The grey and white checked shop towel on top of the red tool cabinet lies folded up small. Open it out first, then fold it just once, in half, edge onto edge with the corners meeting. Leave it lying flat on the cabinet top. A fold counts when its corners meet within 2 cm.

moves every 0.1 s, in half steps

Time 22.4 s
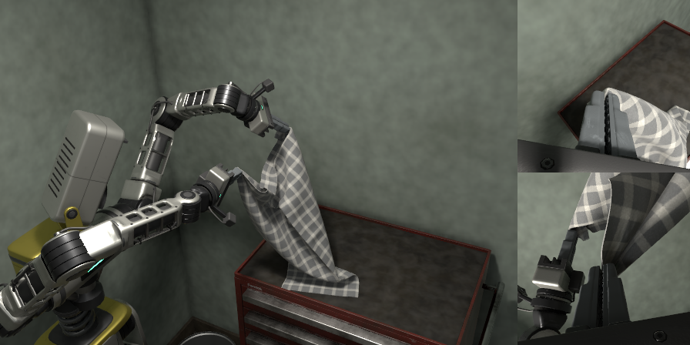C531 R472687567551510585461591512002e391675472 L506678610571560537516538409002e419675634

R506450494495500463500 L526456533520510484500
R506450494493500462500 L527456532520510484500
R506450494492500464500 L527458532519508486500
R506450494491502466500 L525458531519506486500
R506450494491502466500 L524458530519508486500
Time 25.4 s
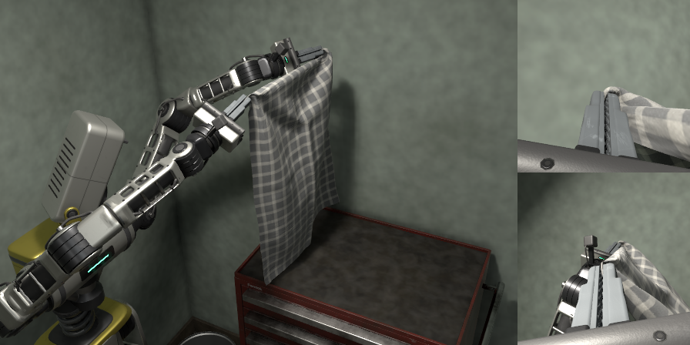C531 R481634559561471574576547456002e393675479 L532632633591490541531582451002e424676631

hold
hold
hold
hold
hold
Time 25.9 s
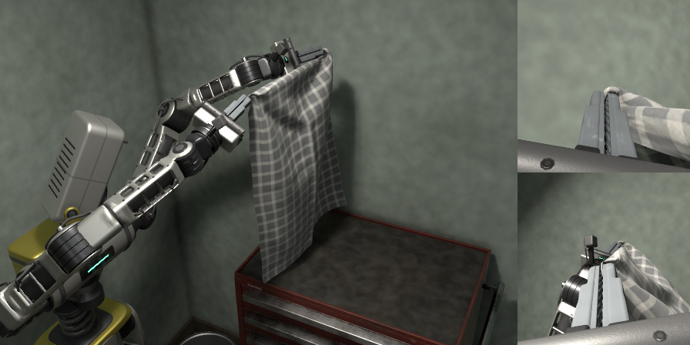C531 R481634559561471574576547456002e393675479 L532632633591490541531582451002e424676631

hold
hold
hold
hold
hold
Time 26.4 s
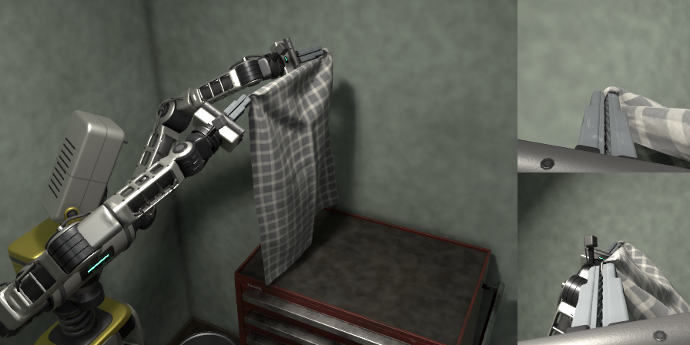C531 R481634559561471574576547456002e393675479 L532632633591490541531582451002e424676631

hold
hold
hold
hold
hold
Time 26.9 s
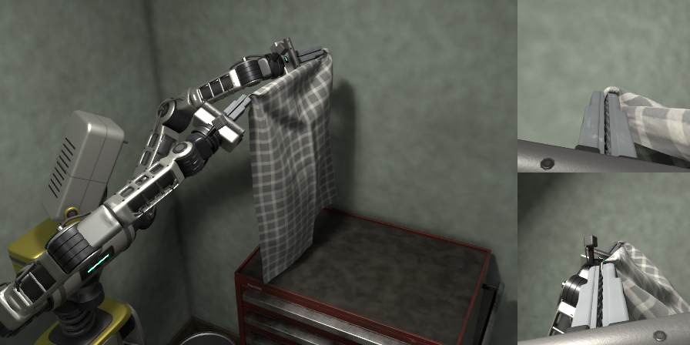C531 R481634559561471574576547456002e393675479 L532632633591490541531582451002e424676631

hold
hold
hold
hold
hold
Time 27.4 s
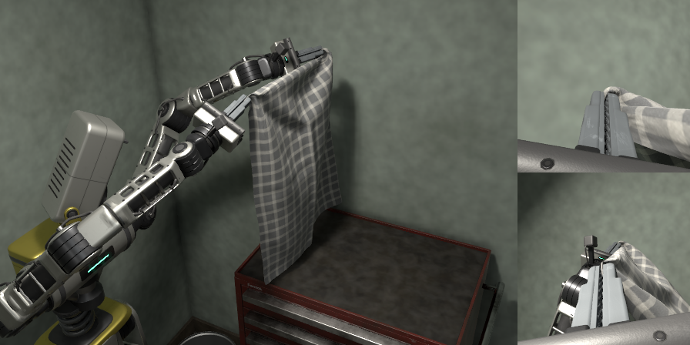C531 R481634559561471574576547456002e393675479 L532632633591490541531582451002e424676631

hold
hold
hold
hold
hold
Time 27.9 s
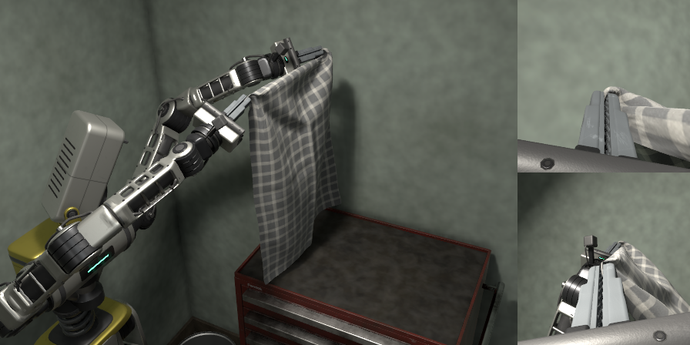C531 R481634559561471574576547456002e393675479 L532632633591490541531582451002e424676631

hold
hold
hold
hold
hold
hold
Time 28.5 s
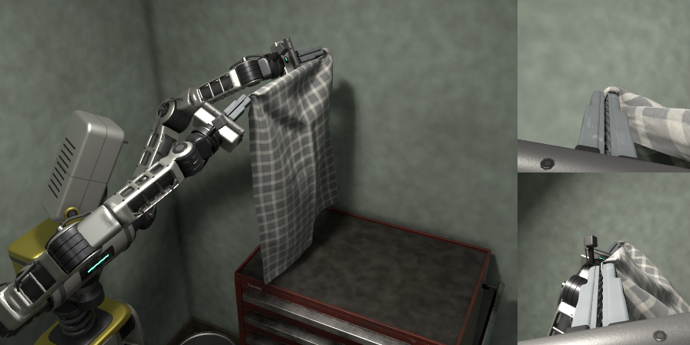C531 R481634559561471574576547456002e393675479 L532632633591490541531582451002e424676631

R425510542502478501500 L427512546500486500500e484552561
R347518585502454501500 L351520590500472500500e480608604
R307514604501446498500 L310516610499468497500e474618595
R312510595501446498500 L315512602498468499500e469594566
R349506571503456499500 L355508577499476502500
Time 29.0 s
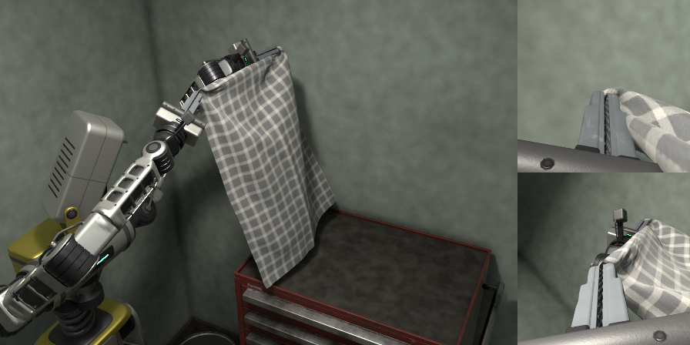C531 R446637578532470590587547485002e393678471 L497635652581489558541581459002e419698650

R403504547503470499500 L408506550
R511506490500500500500 L516510494499502502500
R614508434497530501500 L618510436500512500500
R669506397497546501500 L672508399502522501500e510412452
R674504393496550500500 L675504396501528498500e500388431
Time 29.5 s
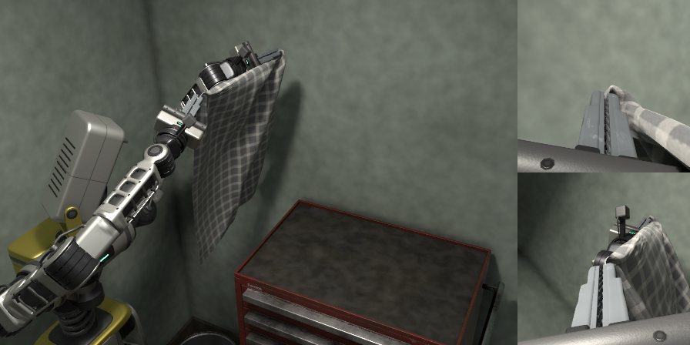C531 R456639572539471587585547478002e393678470 L507637646583490555538582457002e419692647

R664498401494550498500 L662500407499530497500e522398414
R654494409495550497500 L652496412500530500500e560432410
R644492414493546496500 L640494419500526500500e575460410
R588490445491532492500 L588492449500516500500e550478437
R525494483489516488500 L526496486
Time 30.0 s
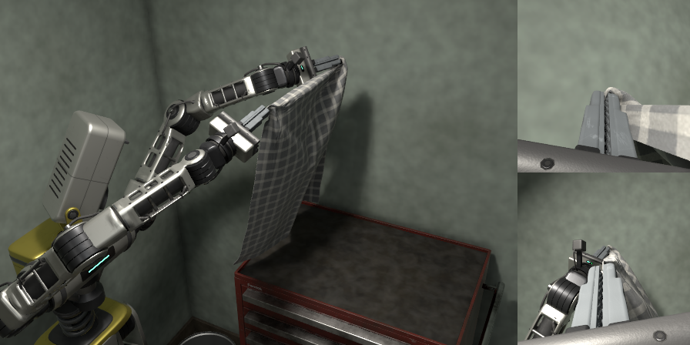C531 R493638551568474568572541444002e395677481 L544637625593490535528582450002e431675625

R507564512478506490500 L504562519507500500500
R521650526466500497500e525536469 L519652536513498501500
R527714543457494501500 L528718549515498517500
R501750565446488498500 L503754569516494546500e482592583
R459754574443482492500 L463754576513492565500e462568566
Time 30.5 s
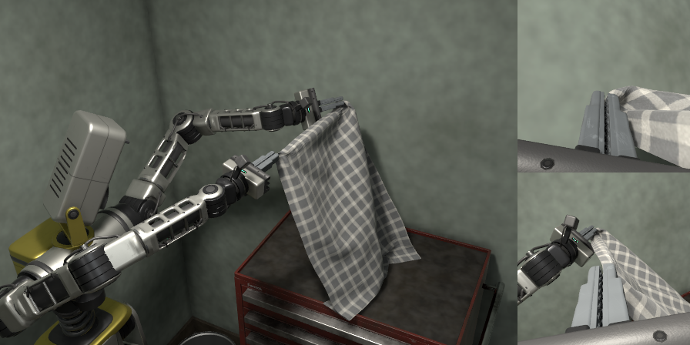C531 R496679560566495575575516436002e402688474 L547678635593500536515590460002e429692642

R429728573448476488500 L432728572506492568500e446534546
R417706570453472488500 L419710569503490566500e439502527
R396702573450464485500 L397706574499490568500e434480514
R372706577449458479500 L372710579493490569500e435472505
R353706572449454476500 L351710572490492567500e441474502
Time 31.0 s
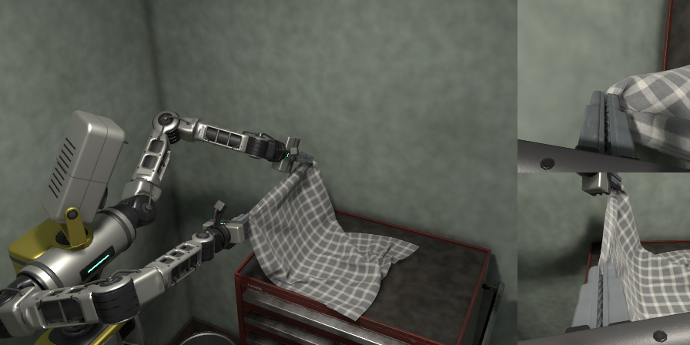C531 R470737580544525586589478461002e411707472 L523736654574552542463584460002e414693649

R348704559450452475500e520554535 L342710560488494563500
R356680542457452475500e517554537 L351686546486498555500e465498506
R367652533462452473500e513546539 L367650533486500543500e475504505
R386608529471456474500e509528541 L386608526488502530500
R405572525480460475500 L402574522491502521500
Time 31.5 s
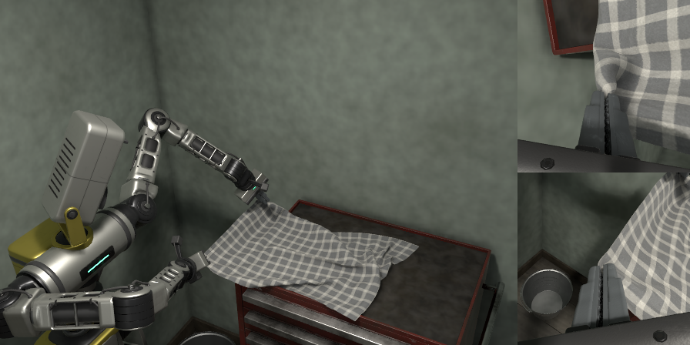C531 R434781592516550585586450513002e415721482 L486780667543583535433556452002e404691650

R438540515489474484500 L438540515494500513500
L475516505
R500500500
hold
hold
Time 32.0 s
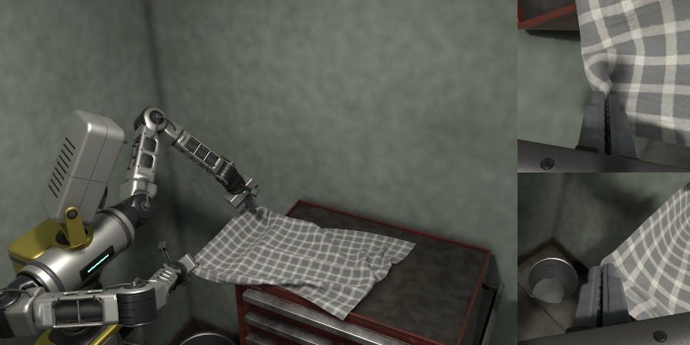C531 R426786594510553584580445525002e415722485 L477785669539586533430551450002e402690650

hold
hold
L503500499
hold
hold
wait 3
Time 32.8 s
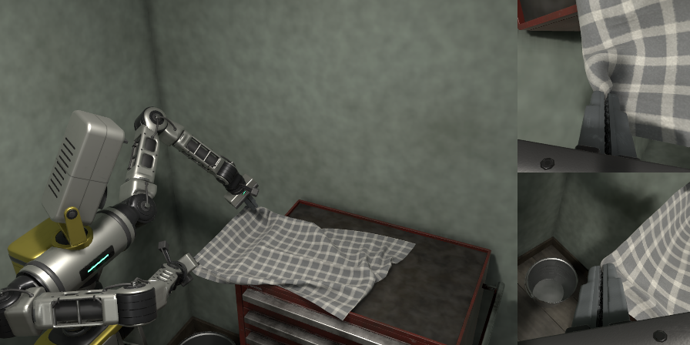C531 R426786594510553584580445524002e415722485 L478785668539586533430551450002e402690650

L487498513499496502500
L473496528499492502500
L463492538499490502500
L459492540498488503500
L457494544498488503500
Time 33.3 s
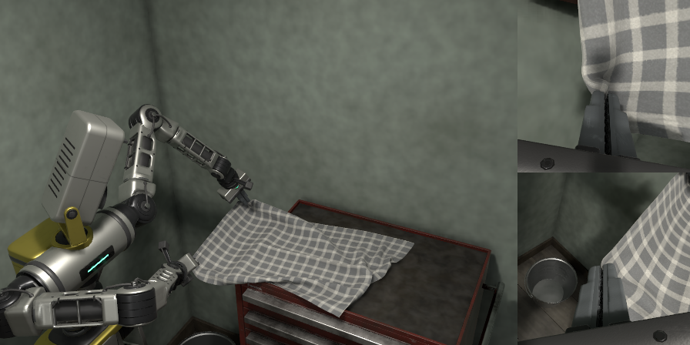C531 R426786594511553584580445524002e415722485 L469784676534587535433548444002e399687648

L460494543498488503500
L465492539499490502500e478498498
R499500497497498501500 L474494533500492500500
L486496522
L496496514
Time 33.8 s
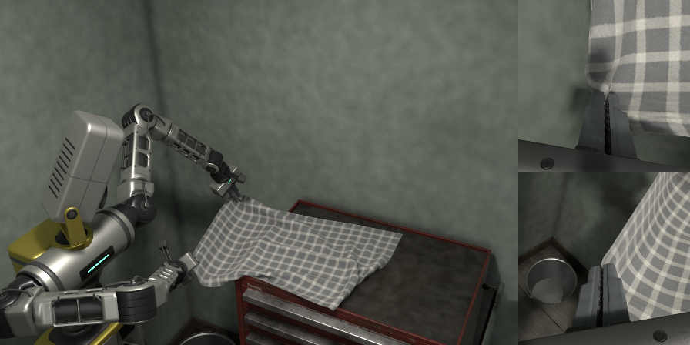C531 R427786595510553584580445525002e415721486 L462783683530589535437546438003e394686647

L502496508503500499500
hold
hold
hold
R510490488502504504500 L518488498505502496500
R525476483507512507500 L536478485508502491500
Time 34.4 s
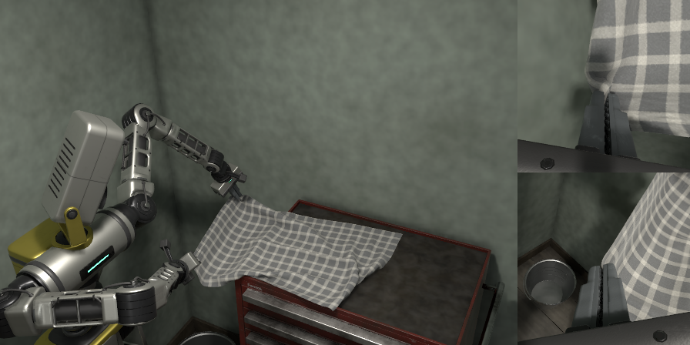C531 R429784594512551585581446521002e415721485 L464781682532588536437547438003e395685647

R543460478513518513500 L553464473511502486500
R555446474515522517500 L566452464512502482500
R560434474517524518500 L572440459511504479500
R557426478520526517500 L571434460511504476500
R550416482523524520500 L564424463512504474500
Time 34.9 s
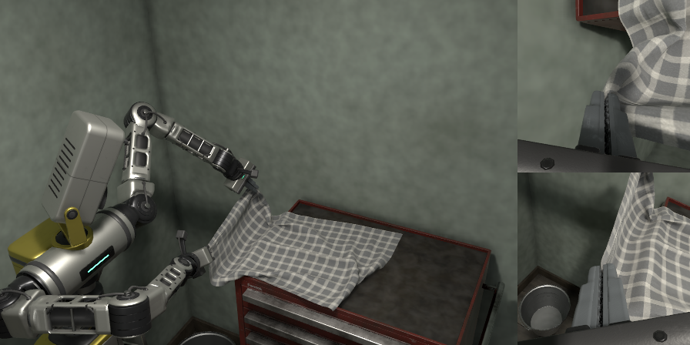C531 R443768589523540589591458495002e414720476 L481767672547577543446564445002e396684646

R542408487524520522500 L555416467512504474500e483504504
R534400491524516522500 L546408473510502473500e476506504
R527394496525516521500 L541404481509500472500e470522514
R522392500526514522500 L536400488509496472500e469544525
R519390500526510522500 L533396490506494473500e478560534
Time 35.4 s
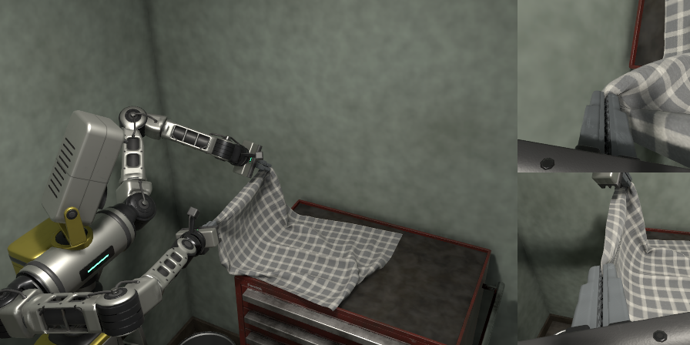C531 R451740587529525592595481475002e411712470 L493741666564559549464579451002e389688649

R516390501527508520500 L529394492506492473500e491560532
R514390500526508519500 L525392497506492473500e502536518
R513390499526508519500 L521392497503492473500e508526513
R507388500527506517500 L517392496503492473500e514524511
R504390500526504515500 L512394500505494474500e510512507
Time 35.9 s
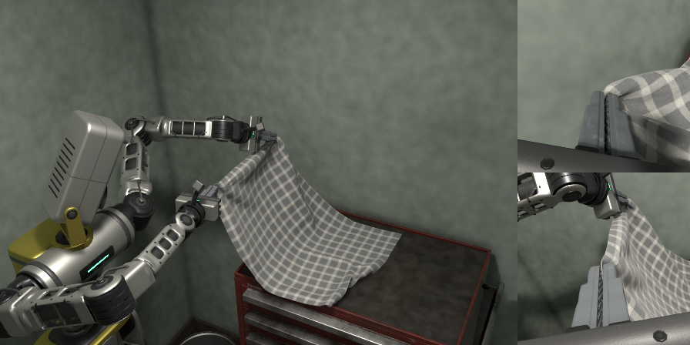C531 R454709587533507594594505467002e408702469 L498712665572541556489587452002e390699654

R504390500526502512500 L507394500505494474500
R503388499526502512500 L503394499506496473500
R499388497526500512500 L501394498506496473500
R499388497526500512500 L498394499505498474500
R500388496525500514500 L498394499505498474500
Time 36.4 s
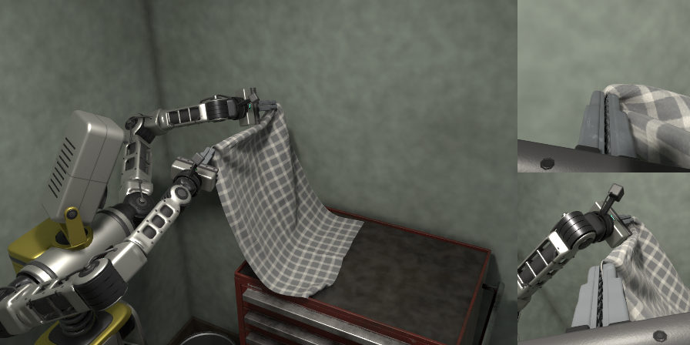C531 R454679587533489594592524470002e404693471 L499683665577520560511589455002e392697654

R496390495525498514500 L499396497505498474500
R497390493523498512500 L498396496505498474500
R498388492523498512500 L498396496505498474500
R497388491523498512500 L498396496505498474500
R497394491521498511500 L498402496505500474500
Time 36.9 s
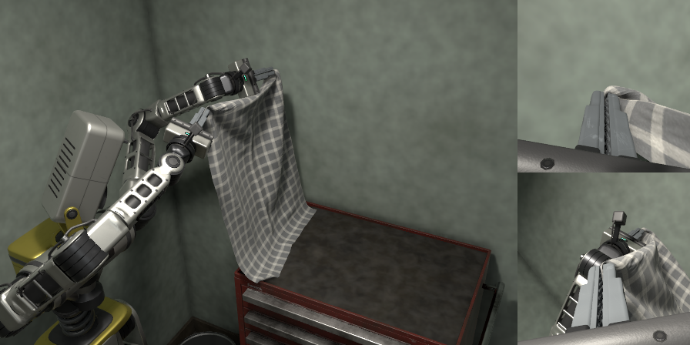C531 R453649586534475591589541478002e396679476 L498654663579501561532585458002e396692651

R496402488521498509500 L498410496505500477500e511476486
R497424491517498506500 L499432497505500482500e508480488
R499448490511500505500 L501454498504498486500
R501472491506500502500 L502478504
hold
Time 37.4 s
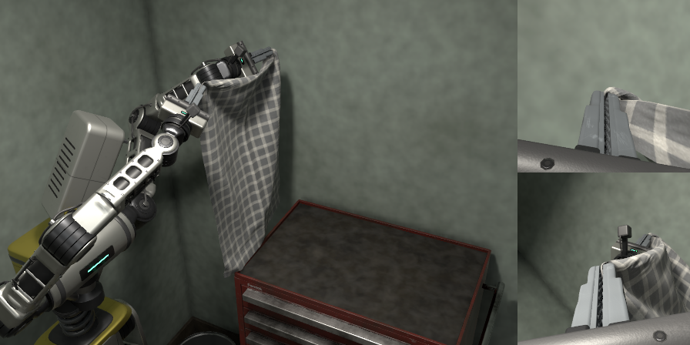C531 R452635584534468588587547484002e390672481 L497641662579491561541581459003e398687649

L502502504
hold
hold
hold
hold
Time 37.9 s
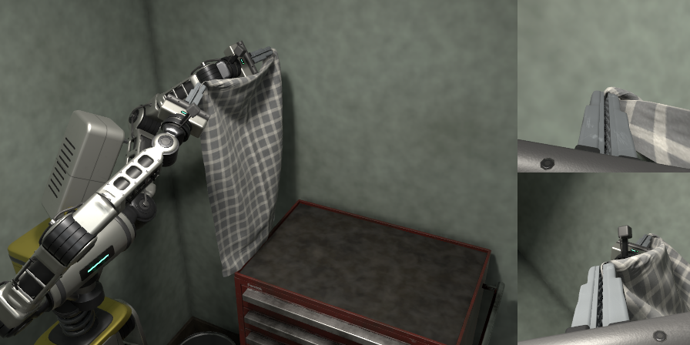C531 R452635584534467588587547484002e390672481 L497641662579491561542581459003e398687649

hold
Re511512490
Re518520490
Re519522489
hold
